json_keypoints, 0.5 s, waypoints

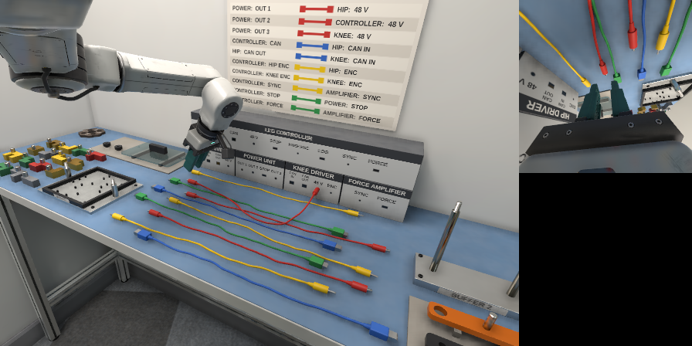R 804 296 65, 6 50 -87, -99 12 0, 23. Base. Camera 218 -197 407, 81 39 -44, 46 -89 4
{"arm": {"points": [797.5, 236.4, 169.4, 825.3, 293.5, 65.4, 783.1, 298.5, 65.5]}, "base": [0.0, 0.0, 0.000]}

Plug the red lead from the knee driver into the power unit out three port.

{"arm": {"points": [799.6, 233.5, 121.8, 823.5, 292.0, 17.9, 785.1, 295.0, 18.0]}, "base": [0.2, 0.0, 0.000]}
